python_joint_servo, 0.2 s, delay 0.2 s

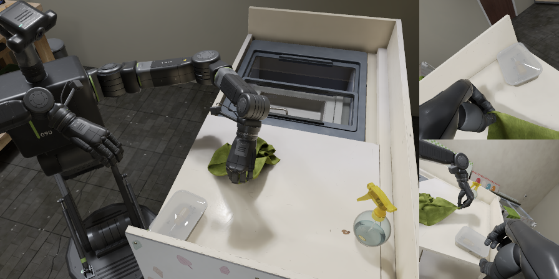R joints 121 17 -87 116 -109 62 -99, 364 128 231, 14 27 -95, 80 54 27, 26, tips 15 28 123, 21 68 125, 4 70 125, -12 72 122, -28 73 109. L joints 104 67 -94 73 117 -75 -39, 504 425 106, -9 -2 -100, -71 71 6, 0, tips 13 -39 125, 17 -52 126, 4 -49 125, -13 -47 122, -28 -49 109. Torso joints 321. Camera 1079 104 919, -65 28 -70, 45 89 -5
right.servo_j([2.114, 0.290, -1.523, 2.023, -1.895, 1.088, -1.736])
right.gripper.move(0.026)
right.move_thumb(0.015, 0.028, 0.123)
right.move_index(0.021, 0.068, 0.125)
right.move_middle(0.004, 0.070, 0.125)
right.move_ring(-0.012, 0.072, 0.122)
right.move_little(-0.028, 0.073, 0.109)
left.servo_j([1.811, 1.176, -1.641, 1.271, 2.039, -1.304, -0.688])
left.gripper.move(0.000)
left.move_thumb(0.013, -0.039, 0.125)
left.move_index(0.017, -0.052, 0.126)
left.move_middle(0.004, -0.049, 0.125)
left.move_ring(-0.013, -0.047, 0.122)
left.move_little(-0.028, -0.049, 0.109)
torso.move(0.321)

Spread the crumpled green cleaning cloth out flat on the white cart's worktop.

right.servo_j([1.997, 0.248, -1.575, 2.020, -2.118, 0.882, -1.768])
right.gripper.move(0.033)
right.move_thumb(0.015, 0.023, 0.125)
right.move_index(0.021, 0.071, 0.125)
right.move_middle(0.004, 0.071, 0.126)
left.servo_j([1.811, 0.987, -1.686, 1.144, 2.157, -1.257, -0.628])
left.move_thumb(0.018, -0.064, 0.115)
left.move_index(0.020, -0.035, 0.119)
left.move_middle(0.005, -0.043, 0.122)
torso.move(0.318)
